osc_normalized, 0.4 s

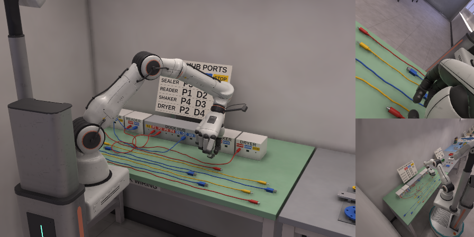R 440 -391 66, 0 0 -100, -99 13 0, 5, tips 24 48 155, 26 86 157, 9 61 105, -14 57 94, -31 55 85. Base. Camera -1079 -852 831, 87 36 -35, 38 -92 -1

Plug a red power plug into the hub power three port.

[-0.006, -0.026, -0.091, 0.010, 0.044, 0.000, 0.93, 0.000, 0.000, 0.000, 0.000, 0.000, 0.000, 0.000, 0.000, 0.000, 0.000, 0.000, 0.000, 0.000, 0.000, 0.000, -0.001, -0.002, 0.000]
